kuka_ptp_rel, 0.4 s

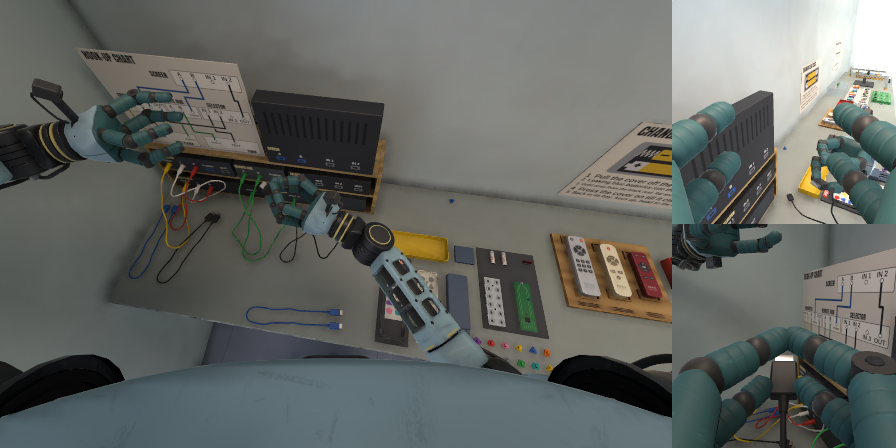R joints -1 1 -31 93 111 -34 -16, 450 122 1167, 44 87 21, 89 -45 0, 0, tips 19 -3 130, 19 7 131, -19 14 130, -19 -15 131. L joints 122 80 -146 94 -164 -65 -27, 479 271 1306, 29 -96 0, -96 -29 0, 59, tips 19 38 131, 19 -38 131, -19 -38 131, -19 38 131. Torso joints 928. Base. Head 0 60. Camera 119 3 1611, 49 0 -87, 0 -100 0

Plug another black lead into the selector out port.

R: PTP_REL {A1 -4.17, A2 8.16, A3 0.78, A4 9.09, A5 0.99, A6 -3.88, A7 4.93}
L: PTP_REL {A1 0.05, A2 0.03, A3 0.01, A4 0.12, A5 -0.06, A6 0.12, A7 0.03}
L: GRIP(59.9)
